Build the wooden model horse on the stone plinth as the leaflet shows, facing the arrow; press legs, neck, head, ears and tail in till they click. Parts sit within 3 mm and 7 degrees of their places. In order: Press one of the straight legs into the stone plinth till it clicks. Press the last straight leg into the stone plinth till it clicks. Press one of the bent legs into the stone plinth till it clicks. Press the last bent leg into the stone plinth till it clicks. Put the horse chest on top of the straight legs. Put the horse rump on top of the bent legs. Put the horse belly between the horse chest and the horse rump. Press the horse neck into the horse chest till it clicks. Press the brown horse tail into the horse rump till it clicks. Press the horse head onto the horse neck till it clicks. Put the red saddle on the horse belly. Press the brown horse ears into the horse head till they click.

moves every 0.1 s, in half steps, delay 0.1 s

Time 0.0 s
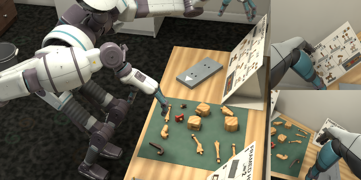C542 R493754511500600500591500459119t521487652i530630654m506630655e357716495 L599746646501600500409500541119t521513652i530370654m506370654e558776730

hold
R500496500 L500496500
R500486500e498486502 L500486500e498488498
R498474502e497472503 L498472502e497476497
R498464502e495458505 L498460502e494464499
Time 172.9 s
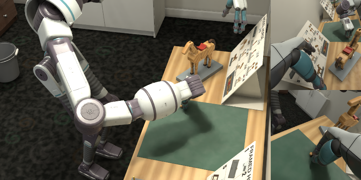C542 R535819578500600506500494600000t521545653i524571655m509554591e438760503 L598764662478598500471494595119t521514652i530370654m506370654e532745763

Rt501513496i502487496m500500496
Rt502513496m500500496
Rm500500496
Rm500500496
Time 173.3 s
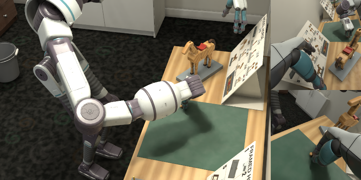C542 R535819578500600506500494600000t521545653i524570655m509554586e438760503 L598764662478598500471494595119t521514652i530370654m506370654e532745763

hold
Rm500500496
R500496500
R500490500t503513496m500501497
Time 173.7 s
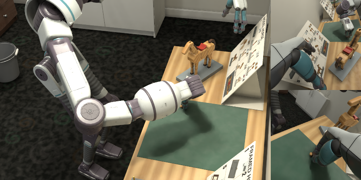C542 R535819578500600506500494600000t521545653i524570655m509554582e438760503 L598764662478598500471494595119t521514652i530370654m506370654e532745763

R500484500
R500474500
R499454504495506495500m500501498
R499432512490512488500e487464477
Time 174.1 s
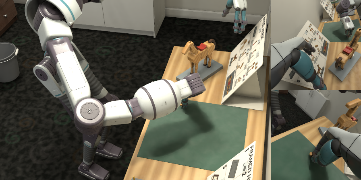C542 R535815578501600506500494600000t521545653i524570655m509555580e437757502 L598764662478598500471494595119t521514652i530370654m506370654e532745763

R499410522484520480500e486450472
R501394535477526474500
R502390548473530472500t503514496i502487495
R506394557474530470500
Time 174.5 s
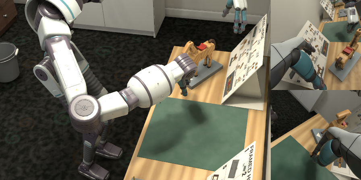C542 R536792585518598487520509598000t521545653i524570655m509556578e436746497 L598764662478598500471494595119t521514652i530370654m506370654e532745763

R509400563472530467500
R510410568473530465500
R509420570474528461500
R507426569474526460500
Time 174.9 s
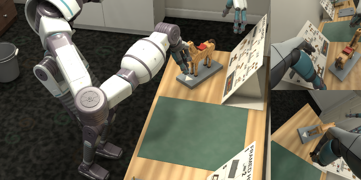C542 R538772598536586463544519588000t522545653i524570655m509556578e449740501 L598764662478597500471494595119t521514652i530370654m506370654e532745763

R507434571476522458500
R509444574477520456500
R507456571475518454500e597494572
R505464569475516454500e594494576
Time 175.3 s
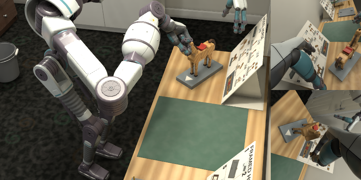C542 R541758612553564444563515576000t522545653i524570655m509556578e469739514 L598764662478598500471493595119t521514652i530370654m506370654e532745763

R502474566478512452500
R501484562478508450500
R501494553478506450500
R498504547480504453500e545506557
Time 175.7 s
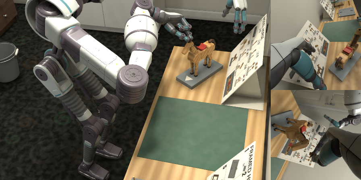C542 R541752623565537434571503571000t522545653i524570655m509556578e483740529 L598764662478598500471494595119t521514652i530370654m506370654e532745763

R498516536483500455500e531504544
R499524524484500462500e520508531
R504536509486500468500e506518518
R506538499489500475500e493532505
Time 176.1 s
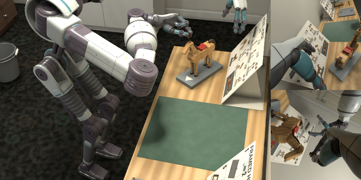C542 R541754630571509430570489570000t522545653i524570655m509556578e488742536 L598764662478598500471494595119t521514652i530370654m506370654e532745763

R503528495e490530500
R501510496497500495500e494514499
hold
hold
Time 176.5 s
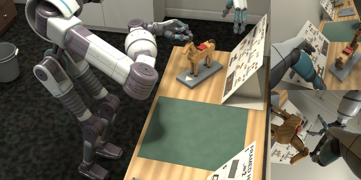C542 R542758629572500430569485571000t522545653i524570655m509556578e487746536 L598763662478598500471494595119t521514652i530370654m506370654e532745763

hold
hold
R502502500500502502500
R504502501499508504500e499522512
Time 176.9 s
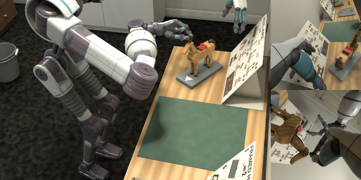C542 R542758629571500429570486570000t522545653i524570655m509556578e487746537 L598764662478598500471494595119t521514652i530370654m506370654e532745763

R504506501501508504500e493536513
R502508502e488536508
R500510500e485532501
R500506498e486528499
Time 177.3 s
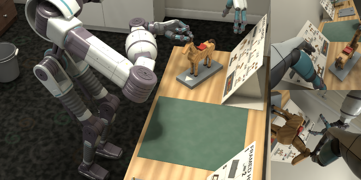C542 R543760629569502427572487568000t522545653i524570655m509556578e485753538 L598764662478598500471494595119t521514652i530370654m506370654e532745763

R500506500e486530499
R500504500e485528501
R500506500e484528501
R500504500e484526501
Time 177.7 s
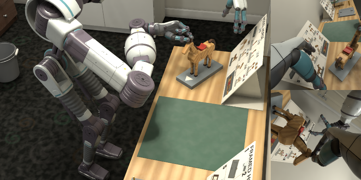C542 R543761629568502427572487568000t522545653i524570655m509556578e482759538 L598764662478598500471494595119t521514652i530370654m506370654e532745763

R500506500e484526501
R500506500e484528501
R500506500e485522501
R500508500
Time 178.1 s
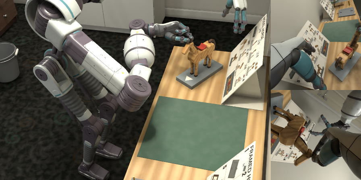C542 R543762629568502427572486568000t521545653i524570655m509556578e478765538 L598764662478598500471494595119t521514652i530370654m506370654e532745763

hold
R500508500t505514496
R502500500
hold
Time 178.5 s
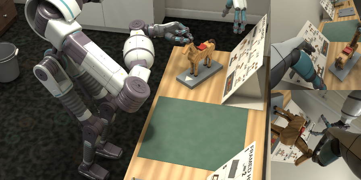C542 R543761629569501427572486568000t522545653i524570655m509556578e478765538 L598764662478598500471494595119t521514652i530370654m506370654e532745763

hold
hold
L500498500
hold
R500502502t502507498i501493498
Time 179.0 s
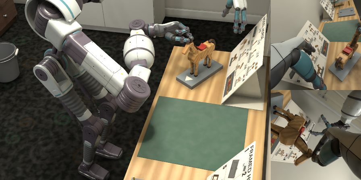C542 R543761629569501427572486568000t522545653i524570655m509556578e478765538 L598763662478598500471494595119t521514652i530370654m506370654e532745763

R500500502t499500500i500499500
Rt500499500i500501500
hold
Rt501499500i500501500
R498498502i500501500
R495498505t500495500i499505500m500500501
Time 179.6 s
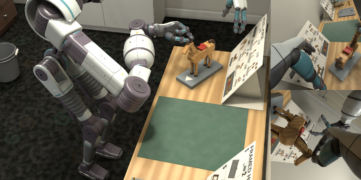C542 R542761629569501427572487568001t522542653i524572655m509556578e478765538 L598763662478598500471494595119t521514652i530370654m506370654e532745763

R489498512t500492500i499508500m500500502e497520514
R484500519t500490500i499511500m500499509e489540524
R478498526t500489500i499511500m500499506e483554531
R470496534t500489500i498511500m500499509e478566542
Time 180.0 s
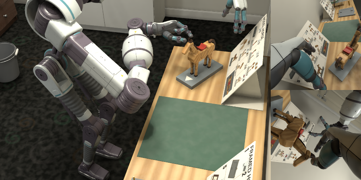C542 R539761633569502427572487568016t521532654i523583655m509555585e476772543 L598763662478598500471494595119t521514652i530370654m506370654e532745763

R460494544t500489500i498511500m500500506e471582559
R454486549t500491500i499509500m500500506e466588570
R454474549e466584579
R458470544498500500500e469572577
